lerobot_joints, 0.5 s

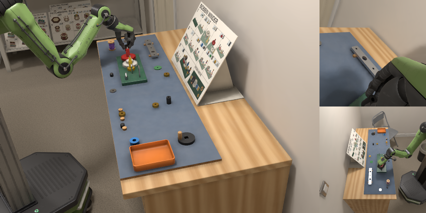R joints 19 2 112 -93 4, 551 -172 83, 2 1 -100, 100 -7 2, 10, tips 15 36 125, 23 61 125, 6 60 126, -10 43 56. Torso joints 700. Base. Camera -294 -1529 780, 50 67 -55, 77 -63 -6
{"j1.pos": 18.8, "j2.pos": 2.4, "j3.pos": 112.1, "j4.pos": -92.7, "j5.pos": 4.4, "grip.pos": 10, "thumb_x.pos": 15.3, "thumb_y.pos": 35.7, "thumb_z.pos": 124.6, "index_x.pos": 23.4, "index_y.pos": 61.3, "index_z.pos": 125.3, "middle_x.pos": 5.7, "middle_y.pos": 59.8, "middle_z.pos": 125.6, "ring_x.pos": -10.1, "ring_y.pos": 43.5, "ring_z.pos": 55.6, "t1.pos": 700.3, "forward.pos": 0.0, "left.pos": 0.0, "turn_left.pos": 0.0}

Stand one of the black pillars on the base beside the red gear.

{"j1.pos": 17.6, "j2.pos": 2.4, "j3.pos": 110.8, "j4.pos": -90.1, "j5.pos": 4.5, "grip.pos": 0, "thumb_x.pos": 15.4, "thumb_y.pos": 46.1, "thumb_z.pos": 121.3, "index_x.pos": 22.5, "index_y.pos": 56.2, "index_z.pos": 124.1, "middle_x.pos": 6.4, "middle_y.pos": 55.5, "middle_z.pos": 123.4, "ring_x.pos": -10.1, "ring_y.pos": 43.1, "ring_z.pos": 55.6, "t1.pos": 700.3, "forward.pos": 0.0, "left.pos": 0.0, "turn_left.pos": 0.0}
